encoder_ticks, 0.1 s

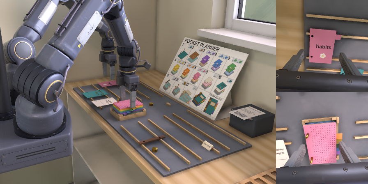R joints -30 51 -4 97 -22 45 44, 443 2 69, -1 0 -100, 1 -100 0, 79. L joints 16 42 -4 82 -20 52 -7, 519 377 67, -1 0 -100, 1 -100 0, 83. Torso joints 480. Base. Camera -88 -1059 552, 45 82 -35, 88 -48 1
1707,2627,2007,3146,1801,2554,2552,79,2232,2523,1998,2980,1815,2637,1970,83,480,0,0,2048

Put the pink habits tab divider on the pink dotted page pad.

1706,2611,2011,3147,1805,2568,2548,79,2235,2534,1997,2980,1814,2626,1971,84,480,0,0,2048
